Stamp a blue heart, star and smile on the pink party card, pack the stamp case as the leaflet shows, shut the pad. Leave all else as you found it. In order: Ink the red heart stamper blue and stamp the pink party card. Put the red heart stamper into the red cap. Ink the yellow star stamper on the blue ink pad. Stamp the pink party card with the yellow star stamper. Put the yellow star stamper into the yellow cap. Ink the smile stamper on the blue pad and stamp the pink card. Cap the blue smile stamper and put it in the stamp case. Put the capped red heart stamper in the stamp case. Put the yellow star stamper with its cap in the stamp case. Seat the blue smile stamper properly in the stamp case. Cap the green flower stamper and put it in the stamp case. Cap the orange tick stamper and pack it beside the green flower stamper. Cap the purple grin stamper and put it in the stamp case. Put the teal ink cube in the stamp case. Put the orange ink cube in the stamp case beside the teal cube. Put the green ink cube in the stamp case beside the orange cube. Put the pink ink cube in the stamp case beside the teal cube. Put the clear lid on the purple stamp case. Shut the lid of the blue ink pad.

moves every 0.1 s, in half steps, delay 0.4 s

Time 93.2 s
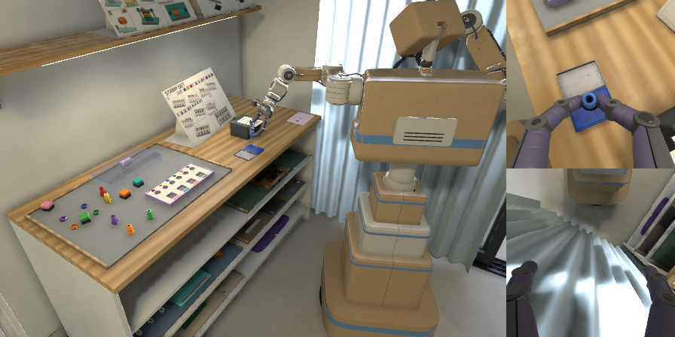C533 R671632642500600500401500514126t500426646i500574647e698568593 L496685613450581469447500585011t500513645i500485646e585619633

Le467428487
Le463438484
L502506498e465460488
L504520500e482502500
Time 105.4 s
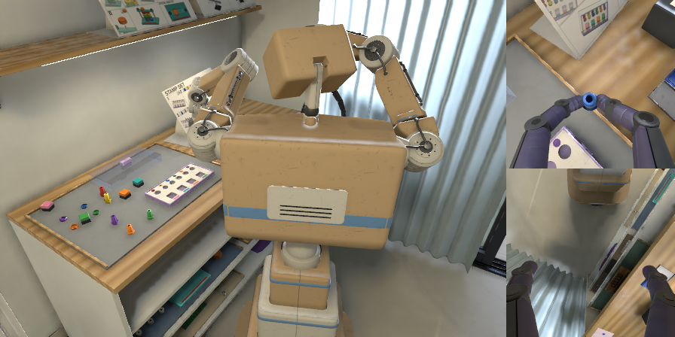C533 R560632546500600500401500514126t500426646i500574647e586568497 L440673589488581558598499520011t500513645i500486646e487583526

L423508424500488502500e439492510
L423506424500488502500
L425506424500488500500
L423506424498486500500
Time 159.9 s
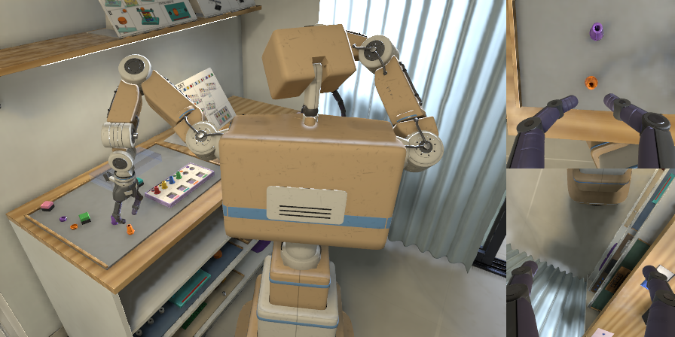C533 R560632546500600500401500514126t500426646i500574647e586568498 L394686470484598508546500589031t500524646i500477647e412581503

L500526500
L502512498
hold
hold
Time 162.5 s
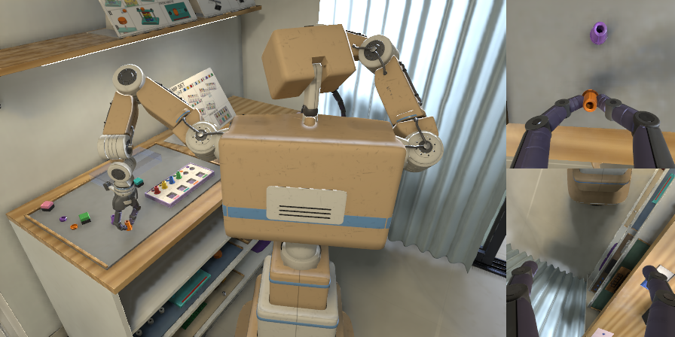C533 R560632546500600500401500514126t500426646i500574647e586568498 L390692471484598507544501590011t500514646i500486646e410585504

L418490514500464500500e493502491
L418490514500462502500
L418488514500464502500
L418488514500464502500
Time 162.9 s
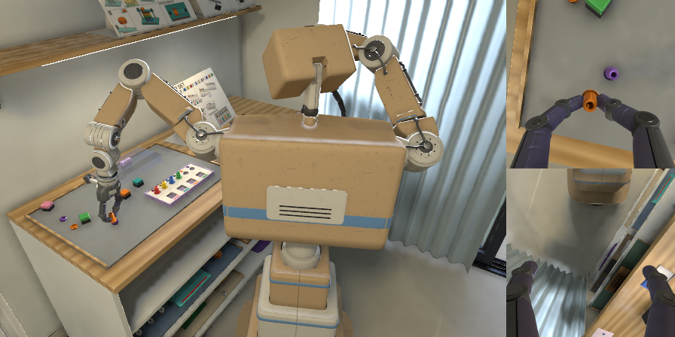C533 R560632546500600500401500514126t500426646i500574647e586568498 L374687474483599504523500597011t500514646i500486646e412584505

L422490512502466502500
L437490510502472502500
L453492507500478502500
L476494504500488502500
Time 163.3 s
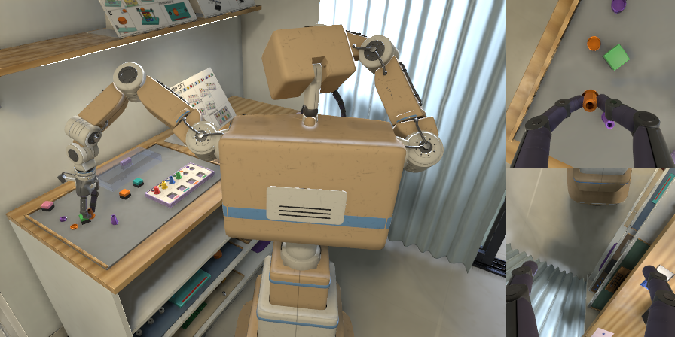C533 R560632546500600500401500514126t500426646i500574647e586568498 L354685478483599498492501600011t500514646i500486646e408586501

hold
hold
hold
L496510496510500503500
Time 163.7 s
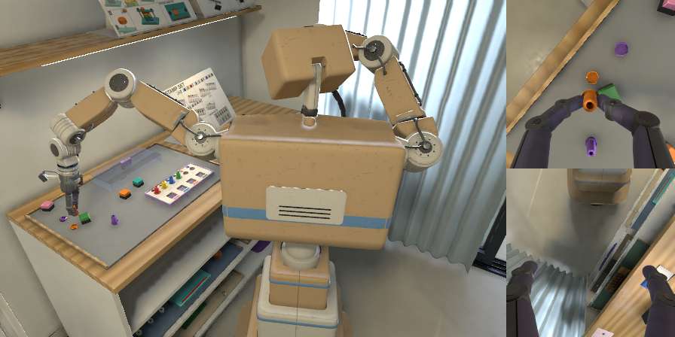C533 R560632546500600500401500514126t500426646i500574647e586568498 L345685480484599496479501598011t500514646i500486646e404588496

L489524493519500506500
L485532490525500507500
L485532490527500507500
L491530493521500506500
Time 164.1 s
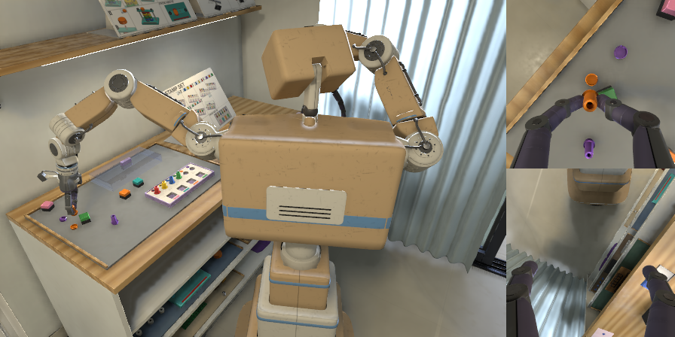C533 R560632546500600500401500514126t500426646i500574647e586568498 L344687480482598501479495598011t500514646i500486646e404589495

L496526496512500503500
L500518496
L502514496
L502506496
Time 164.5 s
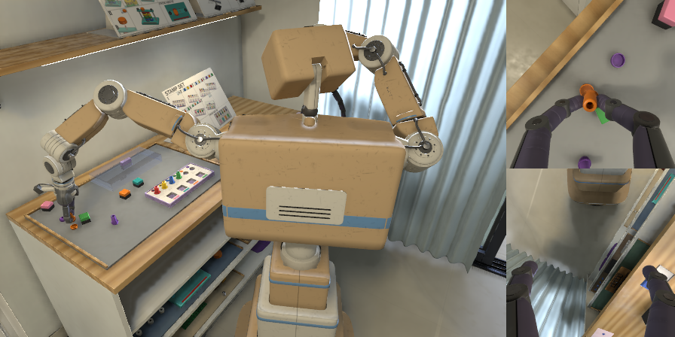C533 R560632546500600500401500514126t500426646i500574647e586568498 L341693479479596516479480596011t500514646i500486646e398594486

L503500494
L503498494496500500500
L503498494490500499500
L502498498482500496500
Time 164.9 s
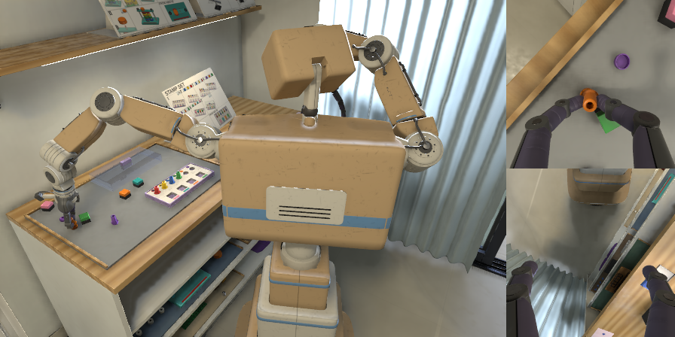C533 R560632546500600500401500514126t500426646i500574647e586568498 L341697479478596518479478595011t500514646i500486646e397597485

L502498504477500494500
L499498508473500493500
L499498506474500495500
L502500502
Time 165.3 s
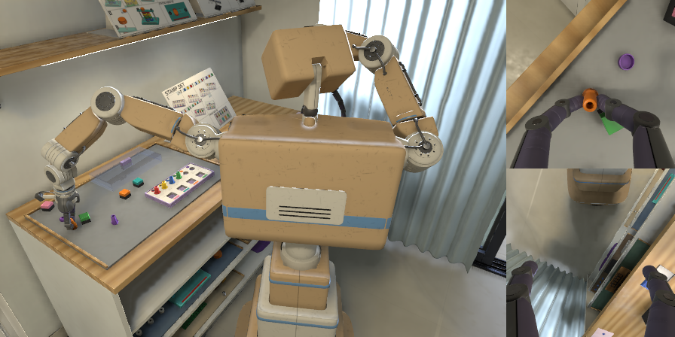C533 R560632546500600500401500514126t500426646i500574647e586568498 L341698478480597511479485597011t500514646i500486646e397596487

L502504498496500500500
L502508498
L502510498
hold
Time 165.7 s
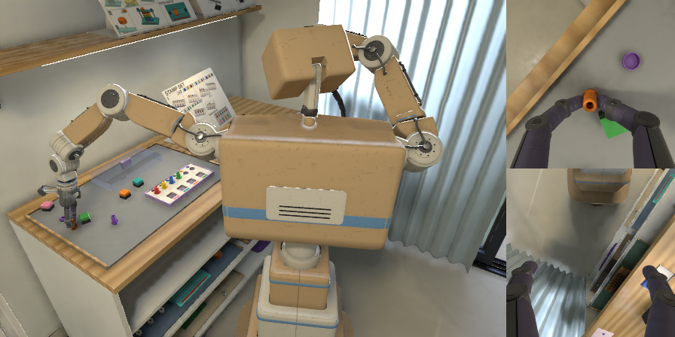C533 R560632546500600500401500514126t500426646i500574647e586568498 L341698479483598495479501598011t500514646i500486646e399597492

hold
L502502496
L502496496
L502496496
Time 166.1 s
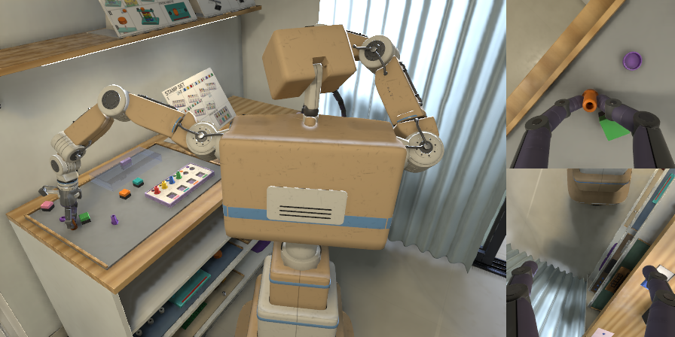C533 R560632546500600500401500514126t500426646i500574647e586568498 L341699479483598494479502598011t500513645i500486646e399598492

hold
hold
L502476498
L504454500e510470501
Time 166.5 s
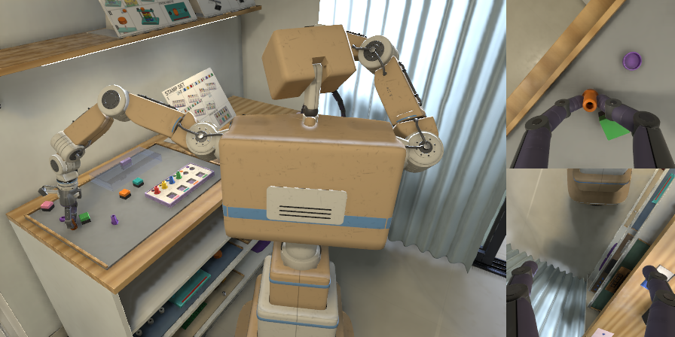C533 R560632546500600500401500514126t500426646i500574647e586568498 L341699479483598494479502598011t500514645i500486646e399597492

L517438514
L534436526
L555456548
L572484564
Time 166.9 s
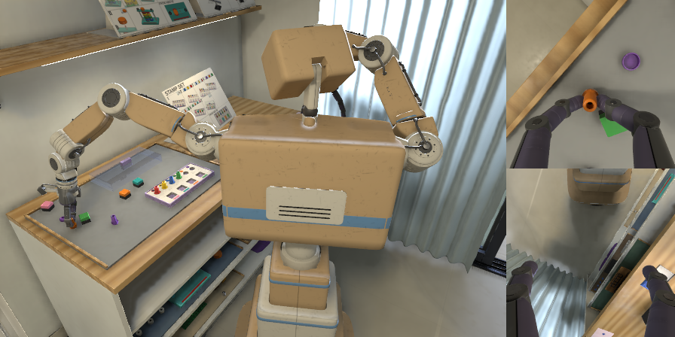C533 R560632546500600500401500514126t500426646i500574647e586568498 L341694479483598495479502598011t500514646i500486646e400594493

L577494568
L581496571
L579496571
L579496571
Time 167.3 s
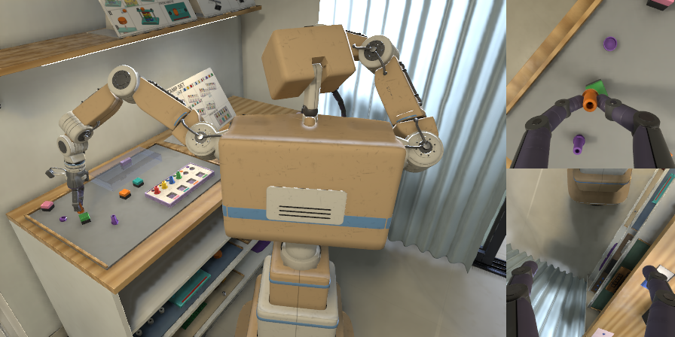C533 R560632546500600500401500514126t500426646i500574647e586568498 L352686489482598495479501598011t500514646i500486646e410584502

L579496569e561482536
L579496571
L577494570
L579496571
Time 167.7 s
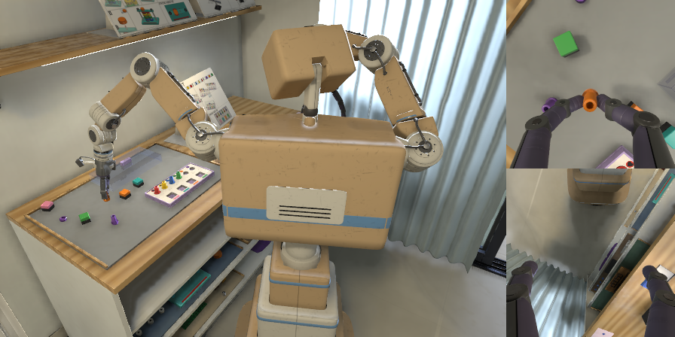C533 R560632546500600500401500514126t500426646i500574647e586568498 L369685505482598495479502598011t500514646i500486646e424580514

L579496571
L577496568
L579494571e557496514
L581494573
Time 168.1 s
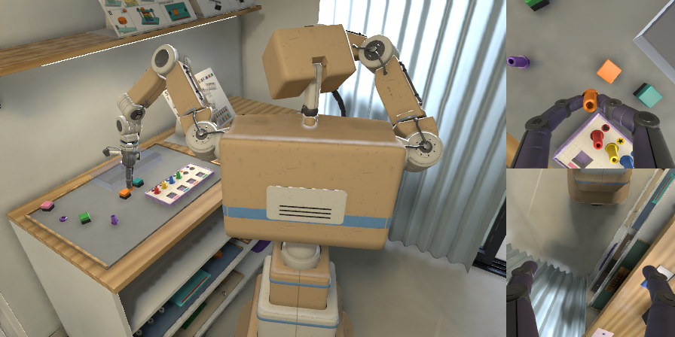C533 R560632546500600500401500514126t500426646i500574647e586568498 L388685523483598494479502598011t500514646i500486646e440576521

L577494570e559510516
L577496570e570524523
L575496568e572536526
L574496566e568540521
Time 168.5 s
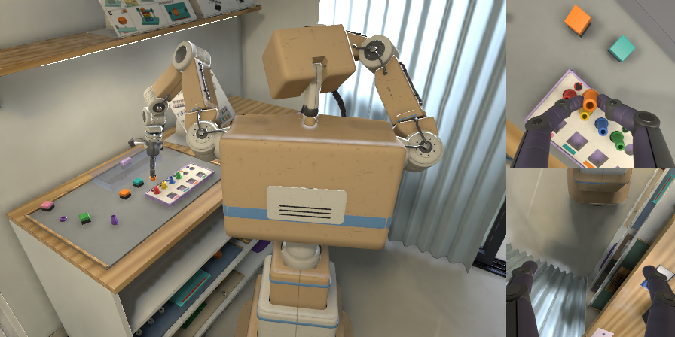C533 R560632546500600500401500514126t500426646i500574647e586568497 L403685537483598494479502598011t500514646i500486646e454575525

L559496550e549532513
L539496532e523518506
L520496516
hold
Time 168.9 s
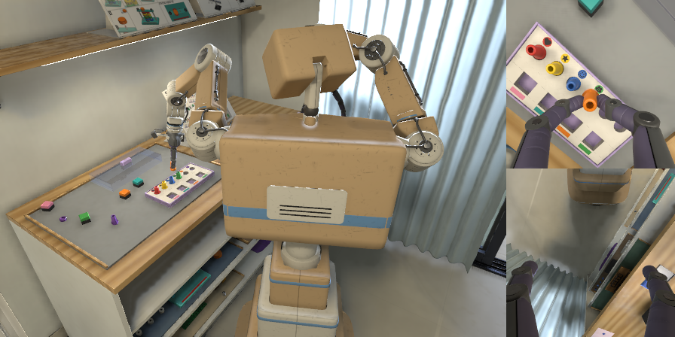C533 R560632546500600500401500514126t500426646i500574647e586568498 L419685552483598494479502598011t500514646i500486646e470581529

hold
hold
hold
hold
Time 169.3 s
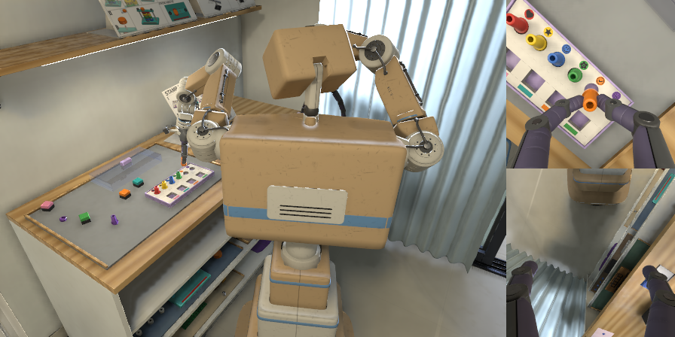C533 R560632546500600500401500514126t500426646i500574647e586568497 L425685557483598494479502598011t500514646i500486646e474583530

L500498496
hold
L500496496
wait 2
L502512498e499522510
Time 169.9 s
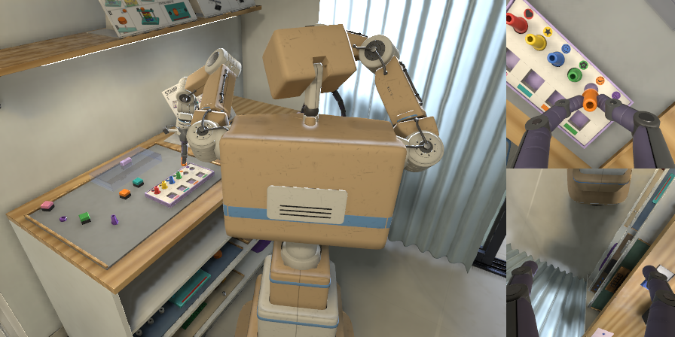C533 R560632546500600500401500514126t500426646i500574647e586568497 L425685557483598495479502598011t500514646i500486646e474583530

L502530498e502538516
L504540498e498542518
L502538498500500500500e494536516
L502530498
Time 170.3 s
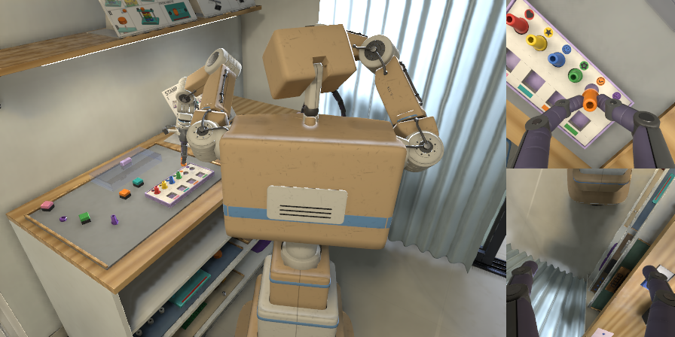C533 R560632546500600500401500514126t500426646i500574647e586568497 L425686557483598495479502598011t500514646i500486646e474585530

L502520498
L502514498
L502512496
L502506496e500516504
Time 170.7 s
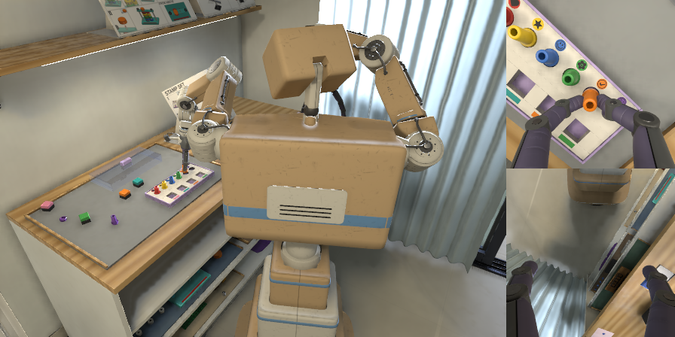C533 R560632546500600500401500514126t500426646i500574647e586568498 L425695557483598494479502598011t500514646i500486646e474592533

Le500510502
hold
hold
L502496498
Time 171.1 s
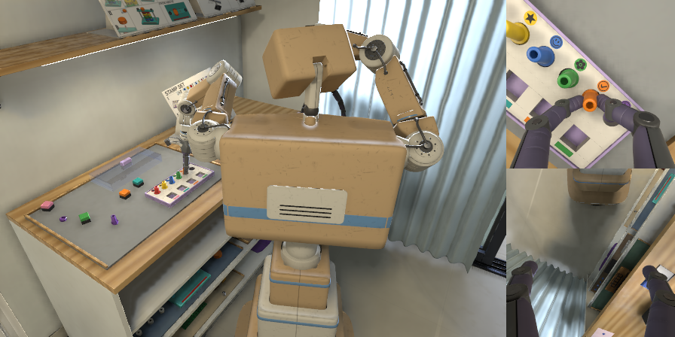C533 R560632546500600500401500514126t500426646i500574647e586568497 L425697557483598494479502598011t500514645i500486646e474594534

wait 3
Lt500487494i500520491
Lt500494498i500509497
Lt500501500i500499500
Lt500503500i500497500
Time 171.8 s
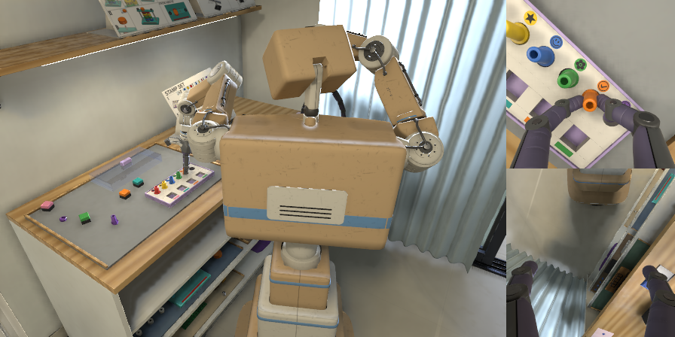C533 R560632546500600500401500514126t500426646i500574647e586568497 L425697557483598494479502598011t500514645i500486646e474594534

L500498498t500505500i500496500
Lt500507500i500494500
Lt500508501
Lt500508501i500497500
Lt500506501
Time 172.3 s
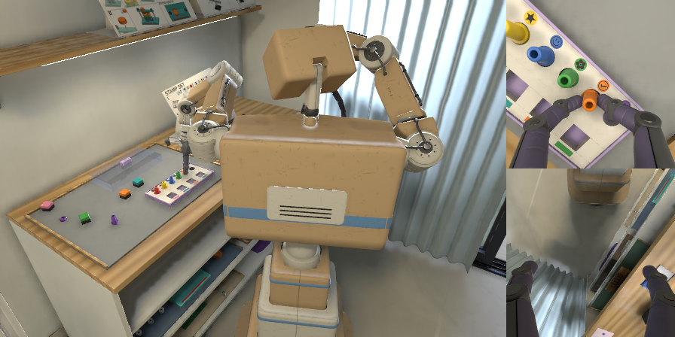C533 R560632546500600500401500514126t500426646i500574647e586568497 L425697557483598494479502598016t500516645i500483646e474594534

L502488498t500505501
L502476498
L497462492t500499500
L490456483498502500500t500499500i500501500
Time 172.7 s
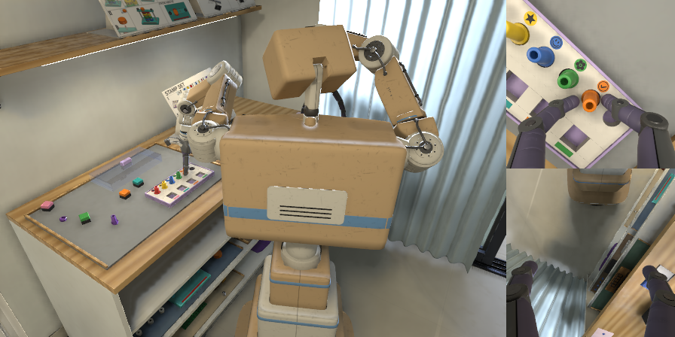C533 R560632546500600500401500514126t500426646i500574647e586568497 L425697557483598494479502598029t500524646i500478646e474594534

L472464457498504502500t500495499i500506499
L451478431500504504500t500498500i500499500
L434486419501506506500
L426492422499506506500
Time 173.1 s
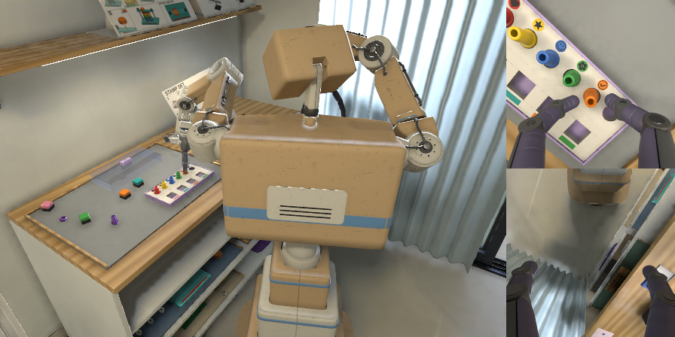C533 R560632546500600500401500514126t500426646i500574647e586568497 L423690555483598494480502598029t500525646i500479646e474590532

L421492424499506506500e449504505
L421492424499506506500t500501500e441500502
L424492420499506506500e440500500
L430492416499506508500i500499500e438504496
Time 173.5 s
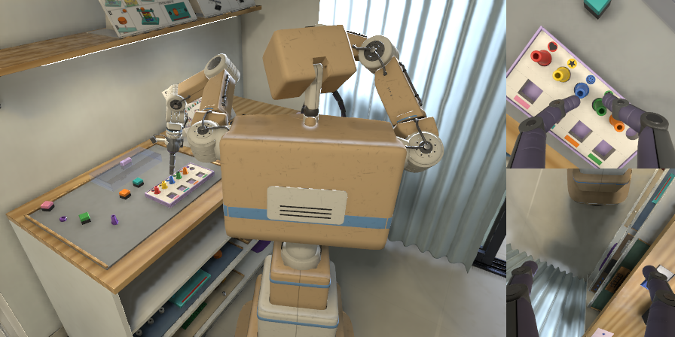C533 R560632546500600500401500514126t500426646i500574647e586568497 L408688538479598495484501599028t500523646i500478646e470589532

L435492413499506508500
L439490407499506506500
L450490404499506506500
L460492399501506506500t500501500i500499500
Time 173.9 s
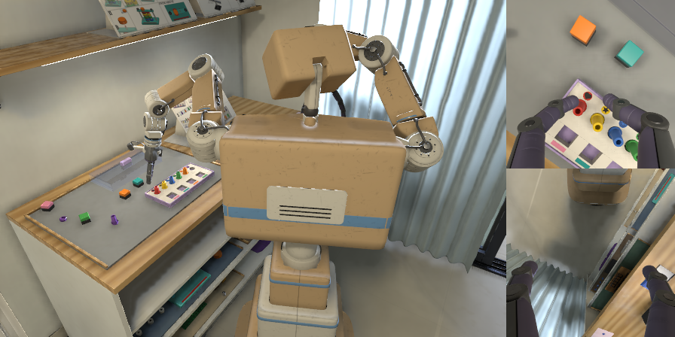C533 R560632546500600500401500514126t500426646i500574647e586568497 L393687524475597496488501599029t500524646i500478646e456588532

L473492395501506506500
L486492398499506506500e435494467
L497492413499504506500e447492468
L500494438500502504500
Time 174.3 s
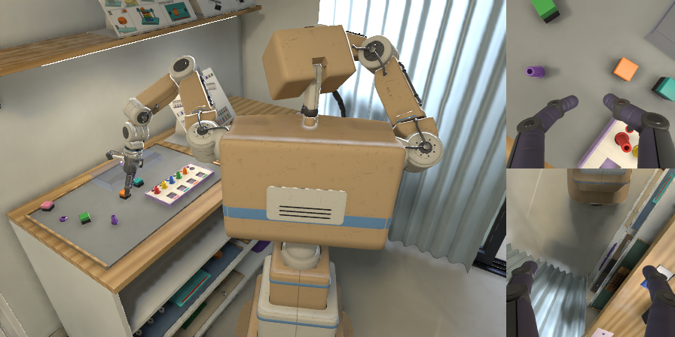C533 R560632546500600500401500514126t500426646i500574647e586568497 L381686503471596498493500600030t500524646i500477646e440588528

L502496464
hold
L502496496
hold
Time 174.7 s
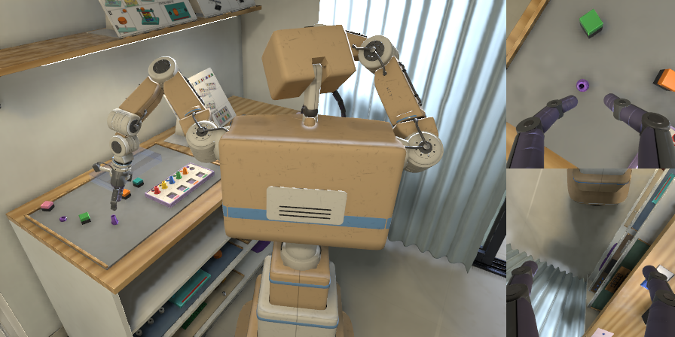C533 R560632546500600500401500514126t500426646i500574647e586568497 L379685485468595499496500600032t500525646i500476647e428587521

L500498498
L494512497
L486530499
L484544500500502502500
L486552501
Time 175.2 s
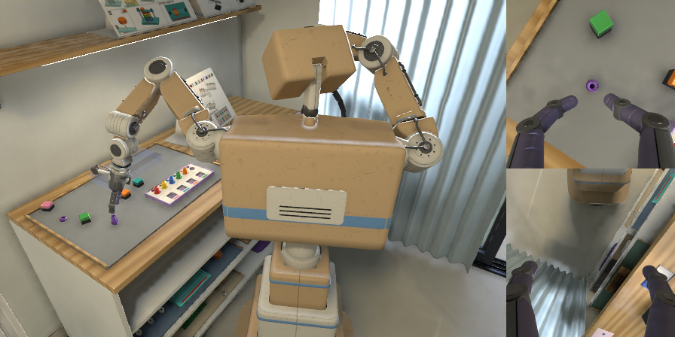C533 R560632546500600500401500514126t500426646i500574647e586568497 L379685483468595499496500600032t500525646i500476647e427587520

L492542499
L498530498
L502514498
hold
